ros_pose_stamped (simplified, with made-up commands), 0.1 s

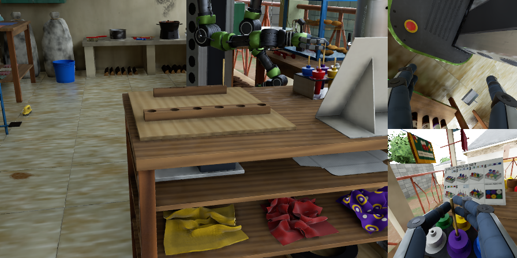R 696 -88 987, 100 -4 -3, -4 -100 -7, 3, tips 0 -10 145, 12 9 147, -12 11 146. L 37 206 525, -38 -14 -91, -86 -31 41, 126, tips 0 75 145, 12 -74 147, -12 -74 146. Base. Camera 1647 -1392 1179, -76 55 -33, 59 81 1
right_pose: {position: {x: 0.6964, y: -0.0876, z: 0.9872}, orientation: {x: -0.717, y: 0.041, z: -0.696, w: 0.010}}
right_gripper: {position: 0.0030}
right_thumb: {thumb_x: 0.0000, thumb_y: -0.0104, thumb_z: 0.1455}
right_index: {index_x: 0.0115, index_y: 0.0087, index_z: 0.1473}
right_middle: {middle_x: -0.0115, middle_y: 0.0107, middle_z: 0.1461}
left_pose: {position: {x: 0.0371, y: 0.2058, z: 0.5248}, orientation: {x: 0.802, y: -0.560, z: -0.119, w: 0.170}}
left_gripper: {position: 0.1261}
left_thumb: {thumb_x: 0.0000, thumb_y: 0.0751, thumb_z: 0.1455}
left_index: {index_x: 0.0115, index_y: -0.0741, index_z: 0.1467}
left_middle: {middle_x: -0.0115, middle_y: -0.0740, middle_z: 0.1465}
base: {forward: 0.0000, left: 0.0000, turn_left: 0.000}

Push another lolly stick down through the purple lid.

right_pose: {position: {x: 0.6965, y: -0.0876, z: 0.9513}, orientation: {x: -0.717, y: 0.041, z: -0.696, w: 0.010}}
right_gripper: {position: 0.0000}
right_thumb: {thumb_x: 0.0000, thumb_y: -0.0081, thumb_z: 0.1446}
right_index: {index_x: 0.0115, index_y: 0.0052, index_z: 0.1462}
right_middle: {middle_x: -0.0115, middle_y: 0.0093, middle_z: 0.1456}
left_pose: {position: {x: 0.0370, y: 0.2056, z: 0.5249}, orientation: {x: 0.802, y: -0.560, z: -0.119, w: 0.170}}
left_thumb: {thumb_x: 0.0000, thumb_y: 0.0752, thumb_z: 0.1454}
left_middle: {middle_x: -0.0115, middle_y: -0.0741, middle_z: 0.1464}
base: {forward: 0.0001, left: -0.0002, turn_left: 0.000}
